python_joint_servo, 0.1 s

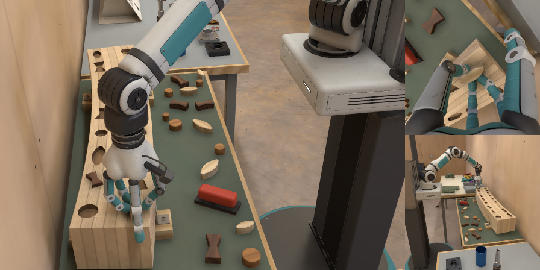R joints -36 50 71 0 58 50, 600 391 167, 0 0 -100, 97 -25 0, 21, tips 0 -20 147, 89 -29 145, 10 14 146, -10 14 146, -89 -29 145. Torso joints 695. Base. Camera 580 1144 826, -13 -82 -56, -99 15 0
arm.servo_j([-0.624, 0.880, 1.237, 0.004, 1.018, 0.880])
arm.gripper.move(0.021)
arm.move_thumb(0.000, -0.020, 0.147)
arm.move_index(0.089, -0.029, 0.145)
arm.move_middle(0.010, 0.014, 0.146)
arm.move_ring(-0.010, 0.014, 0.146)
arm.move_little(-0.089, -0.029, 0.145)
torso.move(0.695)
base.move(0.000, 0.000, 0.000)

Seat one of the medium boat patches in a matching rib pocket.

arm.servo_j([-0.625, 0.887, 1.238, 0.004, 1.009, 0.880])
arm.gripper.move(0.006)
arm.move_thumb(0.000, -0.002, 0.136)
arm.move_middle(0.005, -0.001, 0.138)
arm.move_ring(-0.005, 0.001, 0.139)
